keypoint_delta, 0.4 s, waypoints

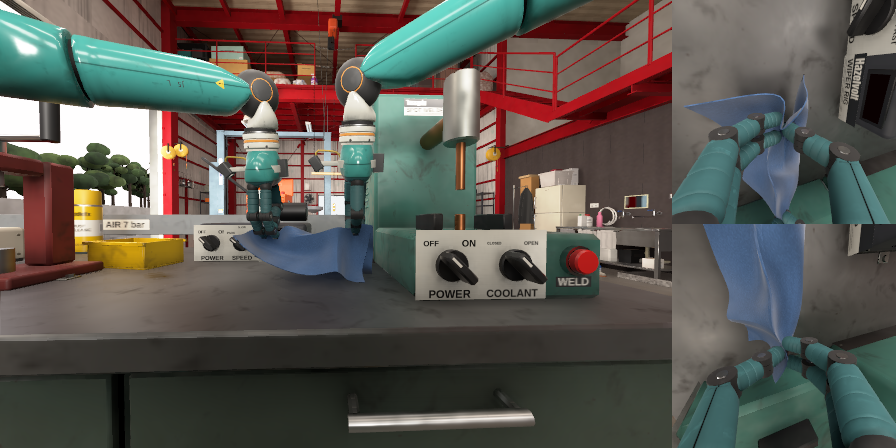R 37 13 427, 1 96 29, 4 -29 96, 0, tips 0 -8 142, 12 6 144, -12 7 144. L -126 20 440, 2 96 26, 11 -26 96, 0, tips 0 6 142, 12 -9 145, -12 -10 145. Camera 929, 0 2 100, 100 0 0

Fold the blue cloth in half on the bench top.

R502484522502485546502478543t500515492i500489495m500490495 L501485512497475549500484552t500487493i500514494m500514494
